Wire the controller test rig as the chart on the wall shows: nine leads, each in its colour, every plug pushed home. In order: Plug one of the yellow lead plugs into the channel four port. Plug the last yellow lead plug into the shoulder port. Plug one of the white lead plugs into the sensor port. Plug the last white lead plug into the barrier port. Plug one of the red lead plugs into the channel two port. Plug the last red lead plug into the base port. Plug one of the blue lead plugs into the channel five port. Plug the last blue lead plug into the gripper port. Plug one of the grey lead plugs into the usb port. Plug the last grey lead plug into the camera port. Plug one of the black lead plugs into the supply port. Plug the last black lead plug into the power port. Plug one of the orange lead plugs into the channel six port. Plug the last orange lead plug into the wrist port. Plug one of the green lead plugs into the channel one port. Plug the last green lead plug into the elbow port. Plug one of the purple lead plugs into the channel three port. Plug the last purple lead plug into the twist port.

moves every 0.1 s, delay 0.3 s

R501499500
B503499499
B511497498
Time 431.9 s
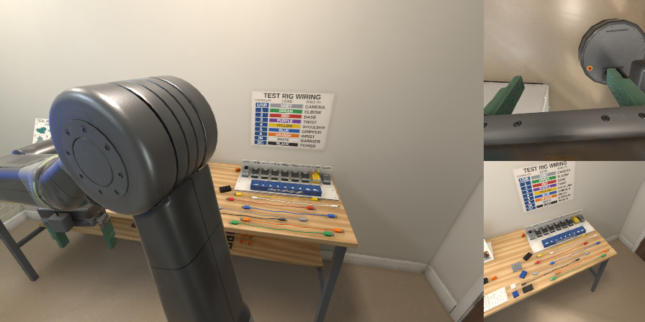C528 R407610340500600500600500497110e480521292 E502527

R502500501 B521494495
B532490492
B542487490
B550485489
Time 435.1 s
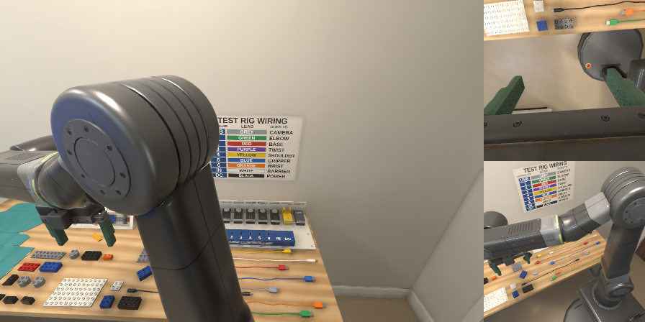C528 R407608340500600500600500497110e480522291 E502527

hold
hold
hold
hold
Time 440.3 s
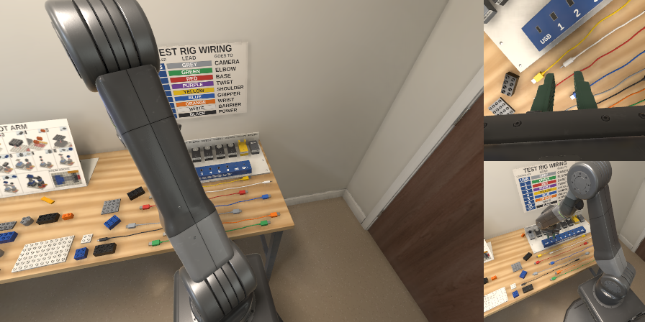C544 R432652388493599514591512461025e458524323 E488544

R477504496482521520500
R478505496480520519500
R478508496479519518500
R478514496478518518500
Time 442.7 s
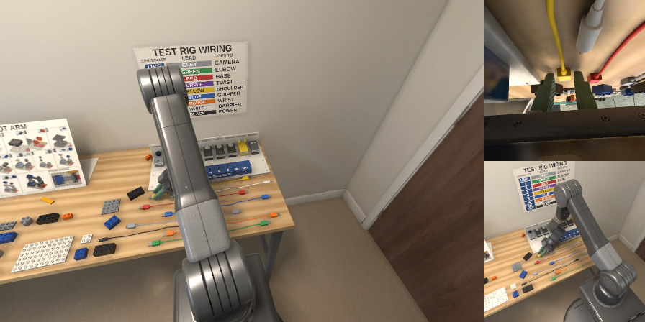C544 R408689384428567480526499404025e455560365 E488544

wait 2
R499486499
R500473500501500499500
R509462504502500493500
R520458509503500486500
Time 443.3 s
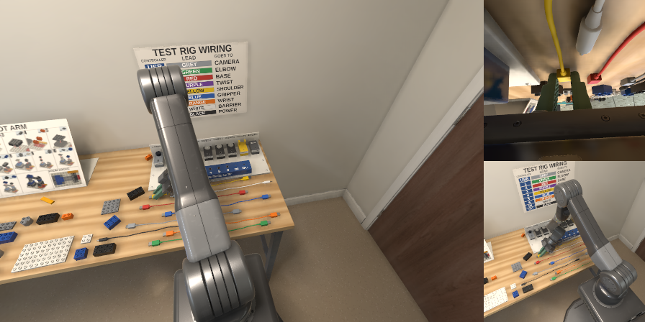C544 R408689384428567480526499404016e455560366 E488544

R532465513505500477500
R541476517506501469500
R545485521508501466500
R545490522509501465500
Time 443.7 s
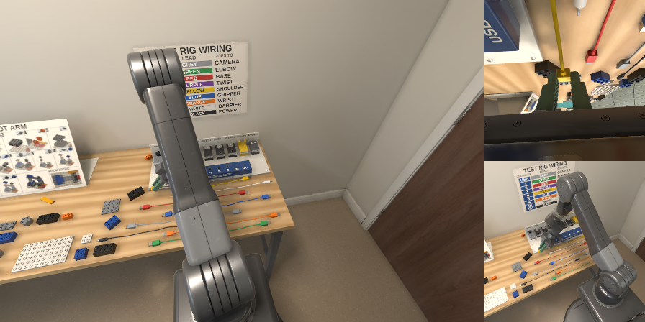C544 R413673387438577482526499404016e458543351 E488544

R544493520509501465500
R544494519509501465500
R544494519509501465500
R544495520509501465500
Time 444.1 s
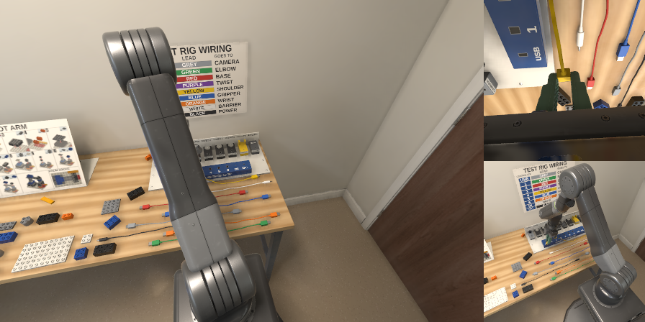C544 R432667395482598492524497403016e455537343 E488544

R545497521509501465500
R544500522510501465500
R537507525509500470500
R528514527507500476500
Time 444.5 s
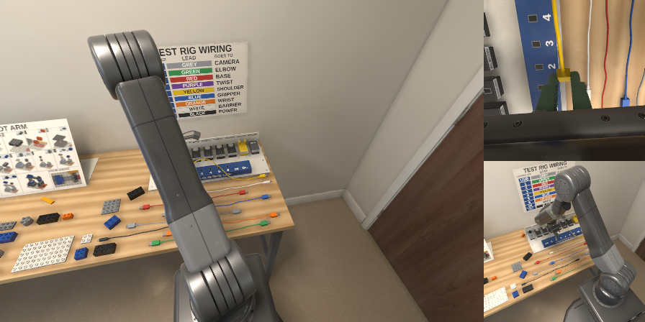C544 R448665403525597502521497402016e451539343 E488544

R515518522504500486500
R504517513
R500510505
hold
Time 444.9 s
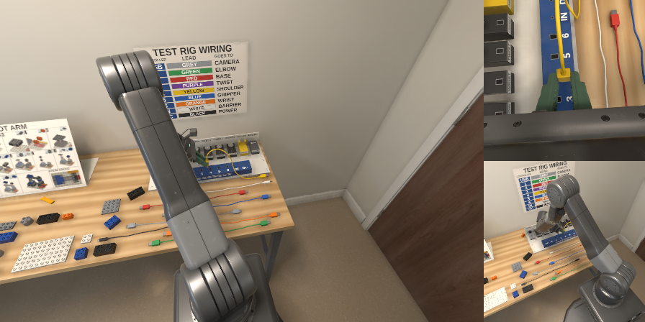C544 R464669414565575512519500402016e444554355 E488544

R501500500
hold
hold
hold
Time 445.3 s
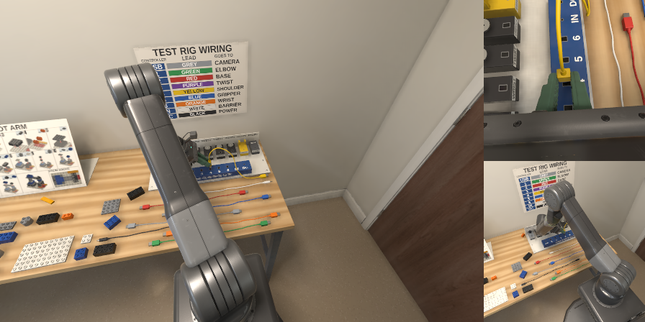C544 R464673417566574513519500402016e444557357 E488544

R500501497
R500502496
R500503497500500499500
R501503499
R501505499
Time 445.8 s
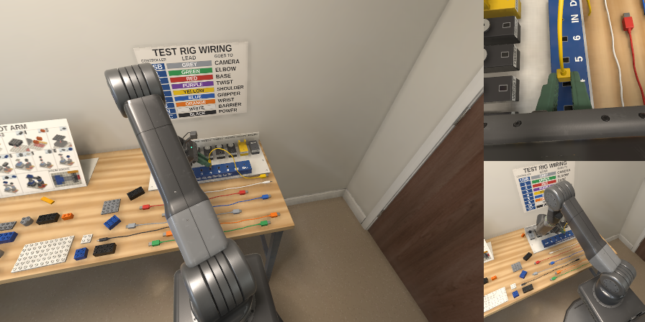C544 R464673416566574513519500402016e443557357 E488544

R501506499
R501507499
R501507499
hold
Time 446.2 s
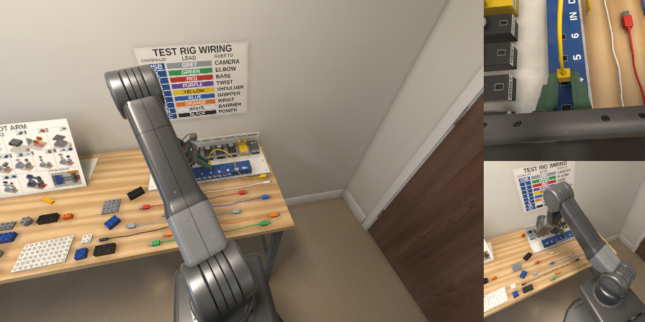C544 R464675416567573513519500402016e443558357 E488544

hold
R502501499
hold
R502502499
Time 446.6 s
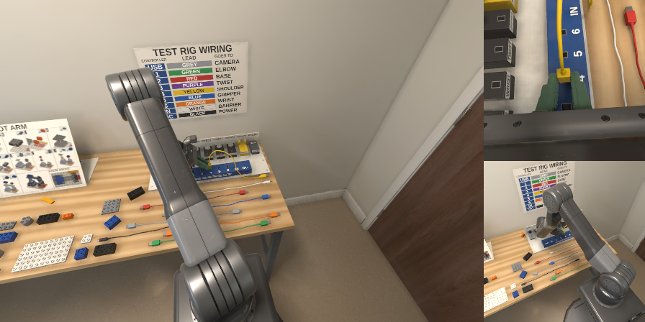C544 R464677416567573514520500402016e442560358 E488544

R502505499500500501500
R503508498
R504510499499500502500
R505512499
hold
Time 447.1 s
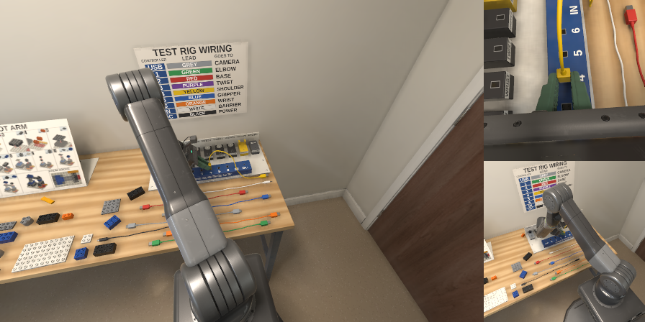C544 R464677417567573514520500402016e442560359 E488544

R504509499500500502500
R503504499500500502500
R502499498500500500500
R502498498
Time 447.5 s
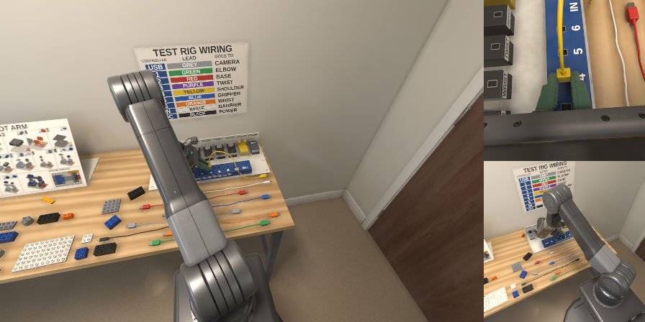C544 R464679417567573513520500402016e442561360 E488544

hold
hold
R502498498500501500515
R502498498500501500509
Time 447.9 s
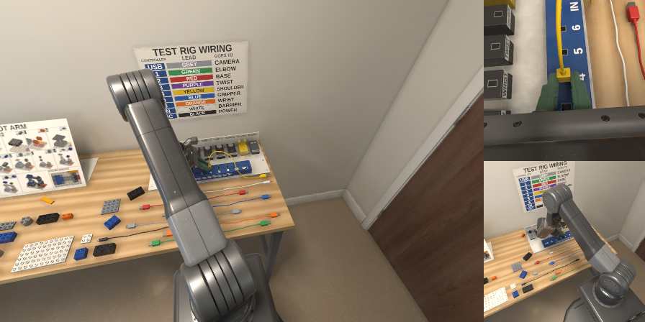C544 R464679416566574514520501402016e442560359 E488544

hold
hold
hold
hold
hold
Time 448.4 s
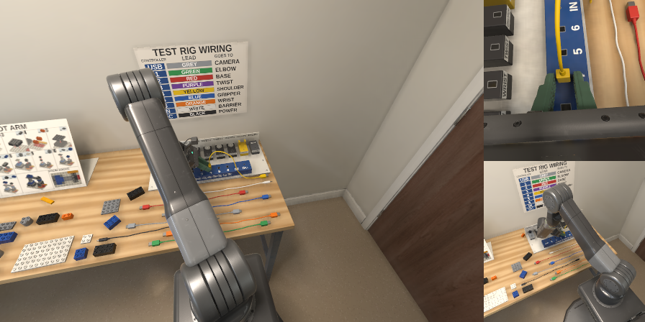C544 R464679416566574514519501402025e442560359 E488544

hold
R501485500
R500469501
R500452500
R501443498498498499500
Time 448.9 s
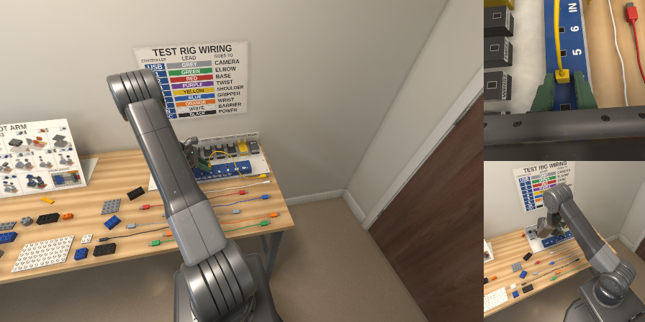C545 R464677416566574513519500402025e443559358 E488544

R510448498491491497500
R520462499484482496500
R526480499479477495500
R528494498476474494500
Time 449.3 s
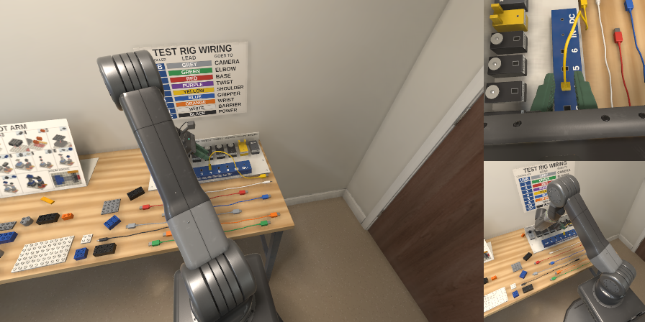C544 R465655416567573513525495403025e448546349 E488544

R527501499475473493500
R526503498475473493500
R526502498476474494500
R526502498475474494500
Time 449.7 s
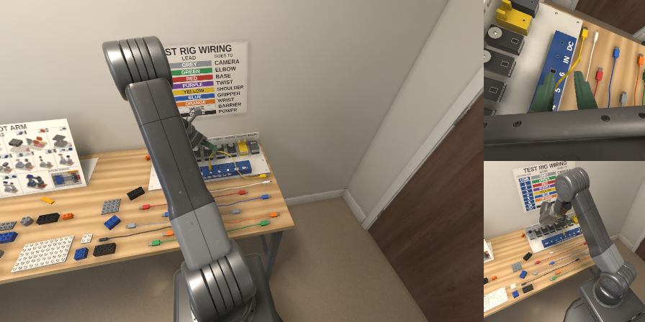C544 R476651416568572514556462426025e455541348 E488544

R525502498475474494500
R525503498475474494500
R526503498475474494500
R527503498475473493500
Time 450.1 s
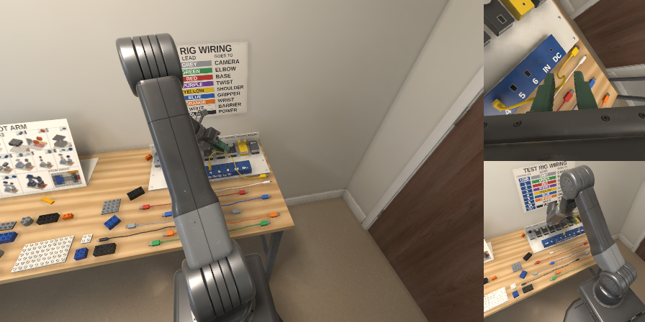C544 R487652415569571514572436471025e460541350 E488544

R527502498475474493500
R527502497475474494500
R527503498474474494500
R528504498474474494500
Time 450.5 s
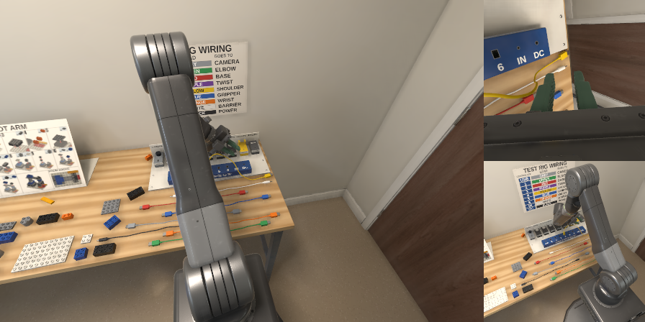C544 R498653415570570514566429525025e466540352 E488544

R527504498474475493500
R527504498475475493500
R526503498474475494500
R527504498474475494500
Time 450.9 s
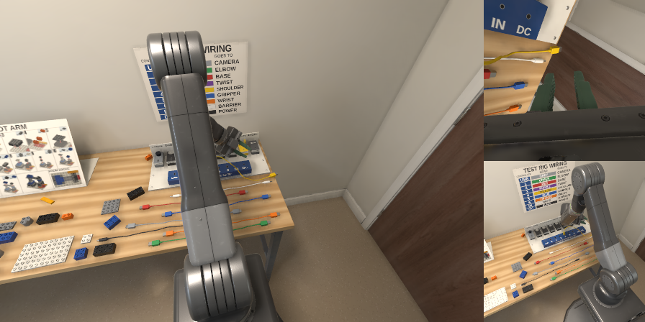C544 R508655414571569514545441567025e471540353 E488544

R526510498474475494500
R524518498475476493500
R519533498479479494500
R514545498484484496500
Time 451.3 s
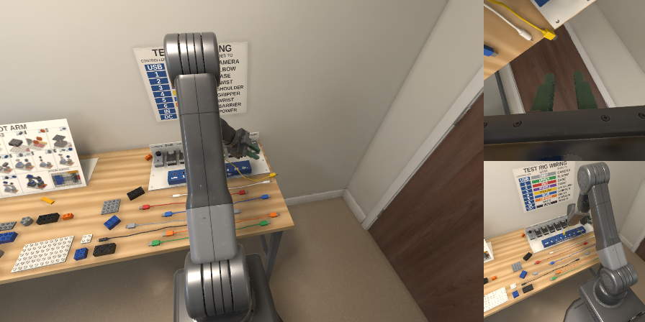C544 R521658414572568514505475597025e479542357 E488544

R508542499491492498500
R503529500
R500514500
hold
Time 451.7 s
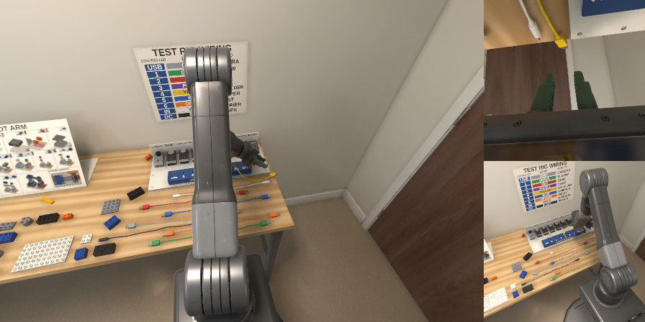C544 R528674413573567514481500598025e483553367 E488544

hold
R500499499
R502499500500498500500
R511498501500492500500
R521497502500486501500
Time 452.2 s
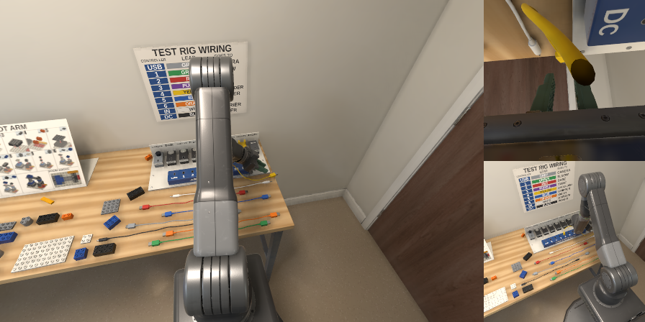C544 R528678414573567514481500598025e484556369 E488544

R523499502500485501500
R519501501500487500500
R510501501501492500500
hold
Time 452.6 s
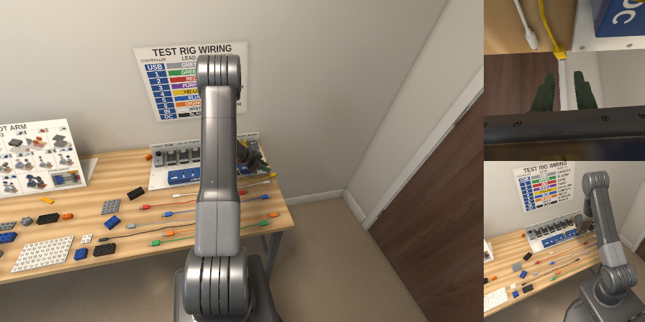C544 R534678415570567524468500595025e494554367 E488544

R500499499500499500500
hold
R500499499
hold
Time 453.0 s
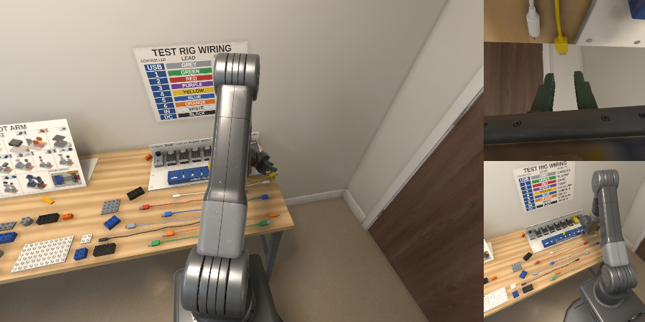C544 R538678415567567531459500591025e499554367 E488544

hold
R499499499
R498499499
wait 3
R501505498505500502500
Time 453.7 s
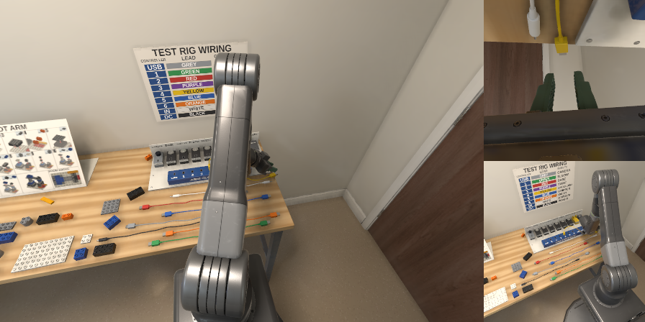C544 R537678415567567531458500591025e498554367 E488544

R502511497510500504500
R502516496512500505500
R501517497512500506500
R501514498508500504500
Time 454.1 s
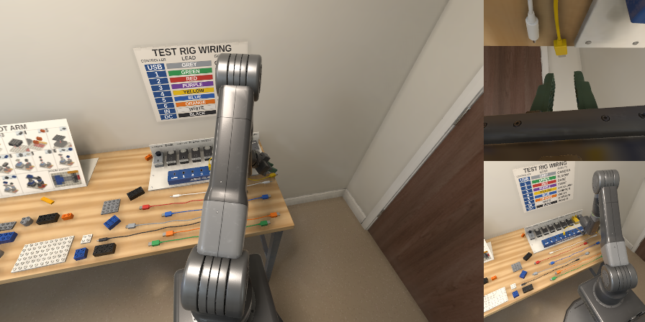C544 R538680415566567535459492591025e502555367 E488544

R501510499504500502500
R499507501
R499505501
R499502499
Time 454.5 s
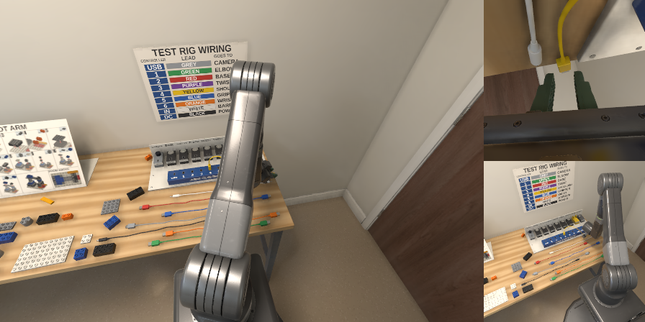C544 R538687414562566543460479589025e508560370 E488544

R499500497
R500499495
R500500495498500499500
R500501498490500495500
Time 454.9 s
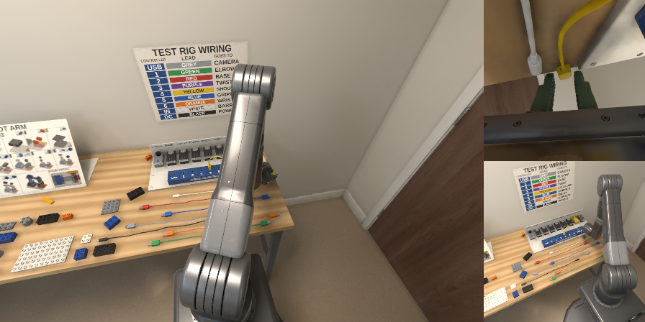C544 R538688414562566543460479589025e508561370 E488544

R499503501482500491500
R498502501485500494500
R498501499494500498500
R500500498
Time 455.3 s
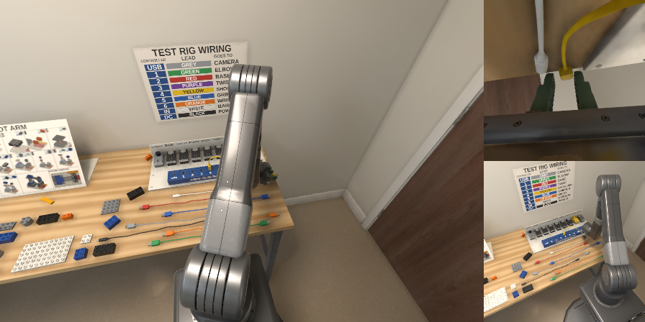C544 R538689414566567535459494591025e503562372 E488544

hold
hold
hold
R500499500
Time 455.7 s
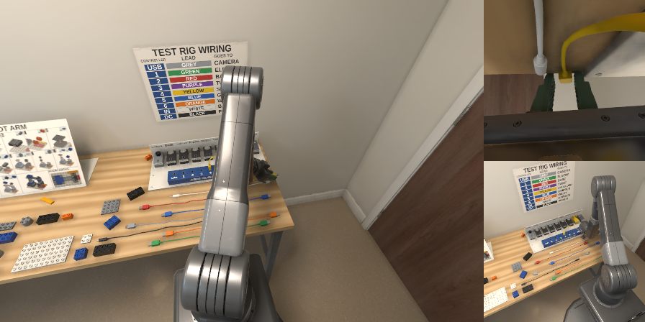C544 R538690414567567531458500591025e501563373 E488544

R501499500500499500475
hold
hold
hold
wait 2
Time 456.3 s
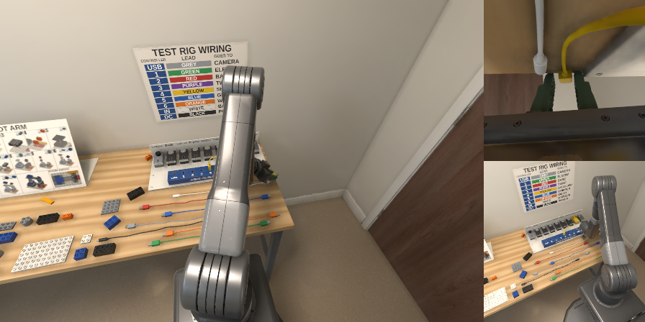C544 R539690414567567531458500591022e502563373 E488544

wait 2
R499487499
R498473500
R496460500500500501500
R491453500499501503500
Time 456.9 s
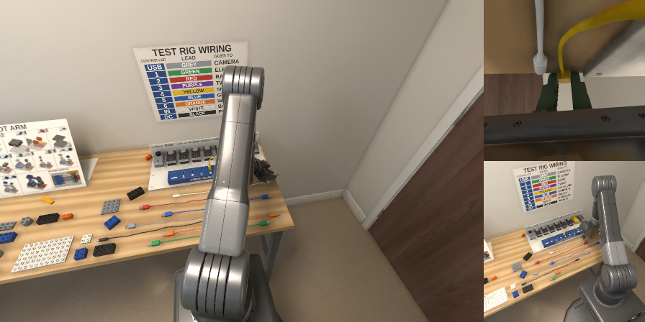C545 R539688414567567531458500591016e502561371 E488544

R480452503498501508500
R467459506497501513500
R457472508495502517500
R451483510495502520500
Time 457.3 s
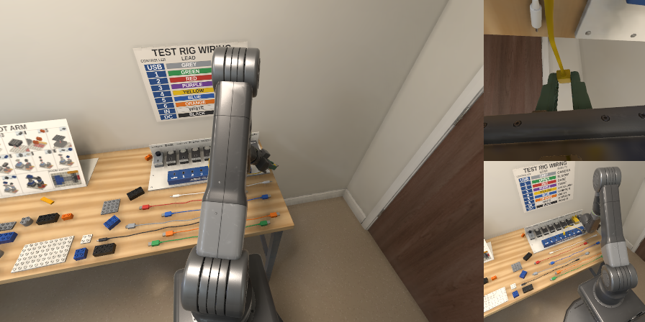C544 R536672414564570530458499591016e498550364 E488544

R448491510494502521500
R448494508494502522500
R445496508493503523500
R443496510493503524500
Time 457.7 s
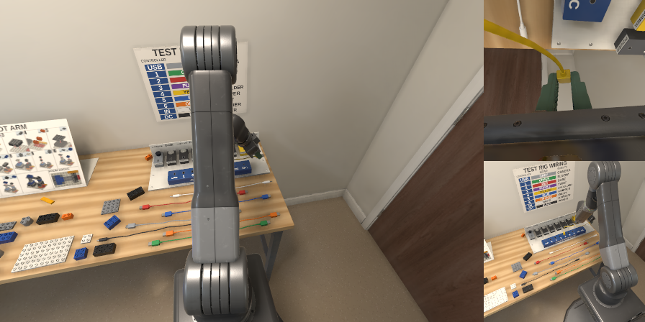C544 R517661419544586525461494592016e486538352 E488544

R442497510492502524500
R443496509492502524500
R443494509492503524500
R444494509491503524500
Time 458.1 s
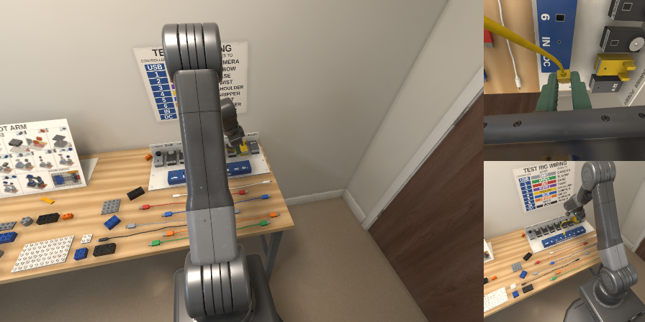C544 R491659424510599513467490594016e478537351 E488544

R444495510491502524500
R443494512491502524500
R442494512491503524500
R441495511490503524500
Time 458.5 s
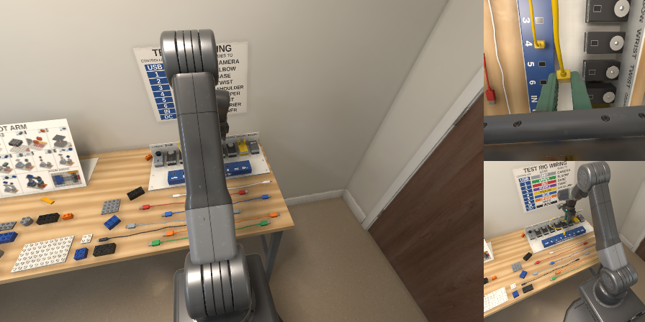C544 R466657429476597502474492596016e476541355 E488544

R443502511490502523500
R448511511491502521500
R463525507493502515500
R482538503496501509500
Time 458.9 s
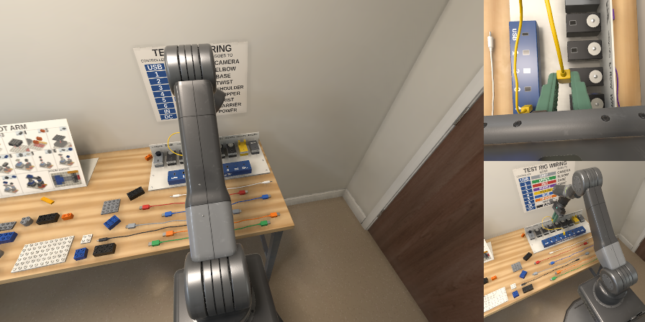C544 R440655434445583491479496598016e473551364 E488544

R495538500498501504500
R501529498
R502515497
R501506498
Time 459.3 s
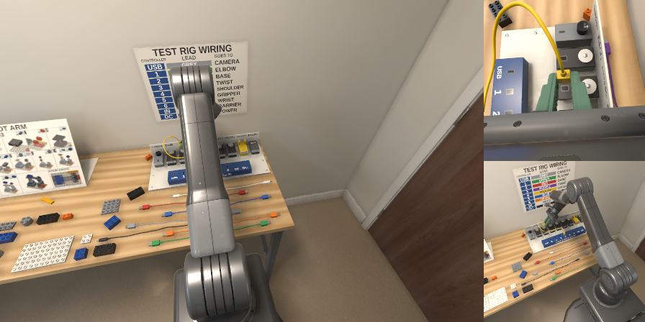C545 R429667436433573486480500598016e471562371 E488544

R501501499
hold
hold
hold
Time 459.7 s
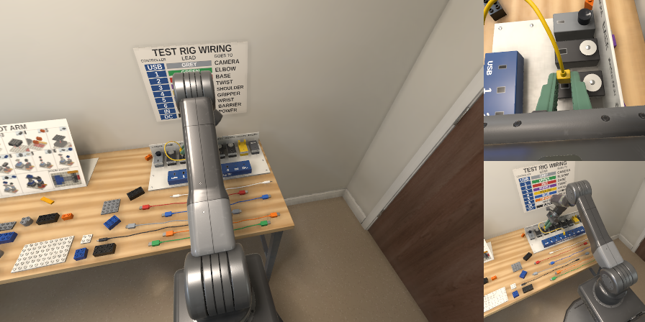C545 R430673436433573487480500598016e471567374 E488544

hold
R501499499
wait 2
R501503499
R502505498
R502506498
R501506498
R501506499
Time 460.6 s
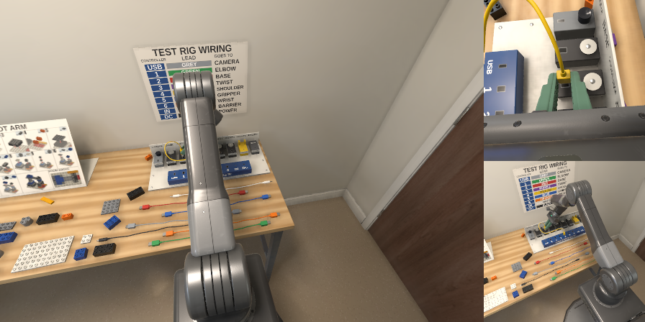C544 R430674436433573486480500598016e471567374 E488544

R501505499
R501504499
hold
hold
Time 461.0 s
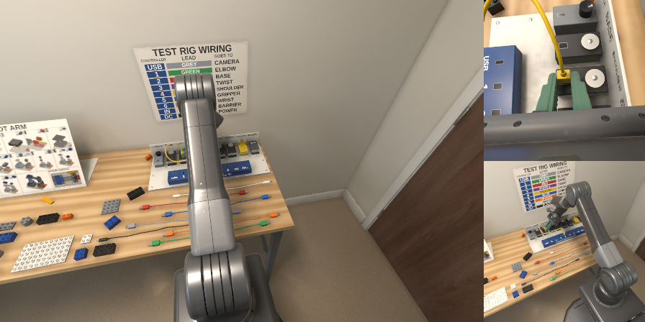C544 R430676436432573487481500598016e472569375 E488544

hold
R501504499
R500508499500500499500
R499511499500500498500
R499512498500500497500
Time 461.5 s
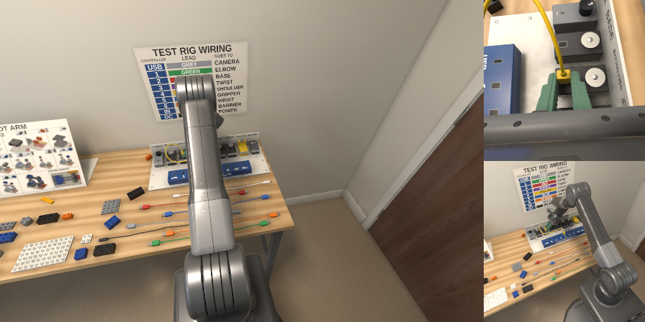C544 R430677436432572487481500598016e472570376 E488544

R499509498
hold
R500504498500500499500
R501500498
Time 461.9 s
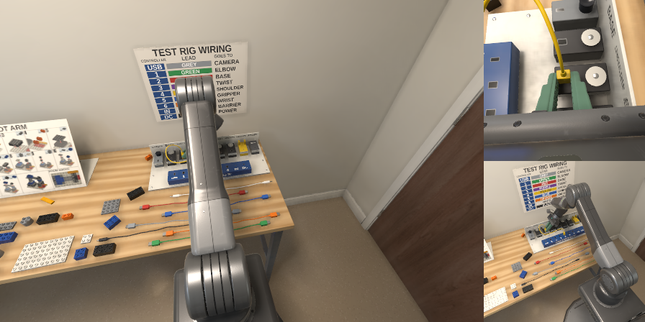C544 R430679437433573487480500598016e471571377 E488544

R502499498500500500500
hold
hold
R501499498500500499515
